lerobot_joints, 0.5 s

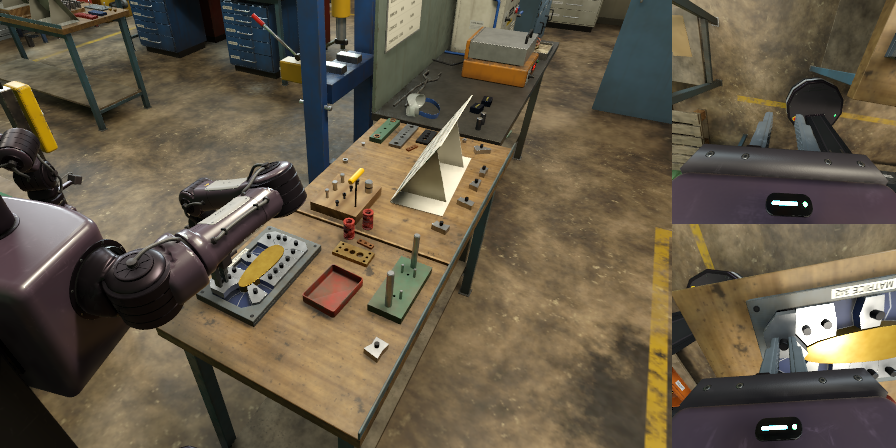R joints 95 26 -117 101 -65 0 -87, 442 -96 925, 0 0 -100, 94 -33 0, 13. L joints 124 67 -120 134 -82 11 -36, 350 257 1065, 0 0 -100, -18 -98 0, 31. Torso joints 814. Base. Camera -306 -641 1826, 74 21 -63, 26 -97 -2
{"right_j1.pos": 95.4, "right_j2.pos": 25.7, "right_j3.pos": -116.9, "right_j4.pos": 101.1, "right_j5.pos": -65.1, "right_j6.pos": 0.0, "right_j7.pos": -86.6, "right_grip.pos": 11, "left_j1.pos": 124.2, "left_j2.pos": 67.1, "left_j3.pos": -119.6, "left_j4.pos": 134.1, "left_j5.pos": -82.5, "left_j6.pos": 10.6, "left_j7.pos": -35.7, "left_grip.pos": 28, "t1.pos": 813.6, "forward.pos": 0.0, "left.pos": 0.0, "turn_left.pos": 0.0}

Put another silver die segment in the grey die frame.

{"right_j1.pos": 94.8, "right_j2.pos": 25.6, "right_j3.pos": -117.3, "right_j4.pos": 100.4, "right_j5.pos": -64.5, "right_j6.pos": -0.3, "right_j7.pos": -87.2, "right_grip.pos": 0, "left_j1.pos": 124.1, "left_j2.pos": 67.1, "left_j3.pos": -119.7, "left_j4.pos": 134.2, "left_j5.pos": -82.5, "left_j6.pos": 10.5, "left_j7.pos": -35.7, "left_grip.pos": 28, "t1.pos": 813.7, "forward.pos": 0.1, "left.pos": -0.1, "turn_left.pos": 0.0}
